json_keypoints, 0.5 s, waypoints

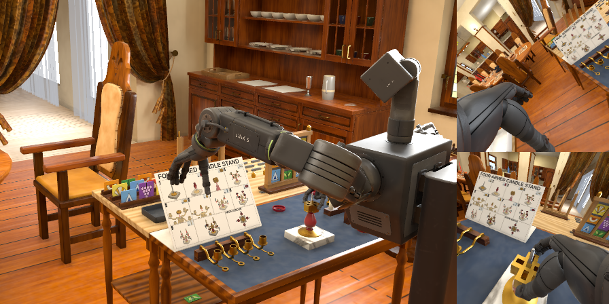R 540 -346 150, 8 47 -88, 99 -13 2, 59, tips 13 4 104, 19 75 105, 5 75 105, -8 35 48, -18 34 44. L 342 454 475, 0 0 -100, -100 0 0, 81, tips 13 10 103, 18 -89 104, 3 -90 105, -11 -90 102, -24 -88 86. Base. Camera -557 1264 918, 67 -69 -28, -71 -70 3
{"right": {"points": [531.2, -402.3, 256.0, 501.1, -341.0, 149.6, 579.2, -351.2, 150.9], "thumb": [12.5, 3.7, 104.4], "index": [19.3, 75.2, 105.4], "middle": [5.4, 75.0, 105.0], "ring": [-8.2, 34.7, 47.6], "little": [-18.2, 33.8, 43.6]}, "left": {"points": [341.9, 454.1, 595.2, 291.3, 454.0, 475.3, 391.9, 454.0, 475.1], "thumb": [12.6, 10.4, 103.3], "index": [17.7, -89.1, 104.2], "middle": [3.4, -89.6, 105.2], "ring": [-10.6, -90.1, 102.1], "little": [-23.7, -87.9, 85.7]}, "base": [0.0, 0.0, 0.000]}

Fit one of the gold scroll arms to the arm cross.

{"right": {"points": [530.9, -391.5, 315.4, 492.7, -334.4, 205.6, 588.9, -351.5, 206.7], "thumb": [12.5, -6.3, 104.4], "index": [19.3, 84.2, 105.4], "middle": [5.4, 84.0, 105.0], "ring": [-8.2, 33.4, 54.3], "little": [-18.2, 32.8, 47.6]}, "left": {"points": [341.5, 454.0, 595.4, 291.0, 453.8, 475.5, 391.6, 453.8, 475.3]}, "base": [0.1, -0.1, 0.000]}
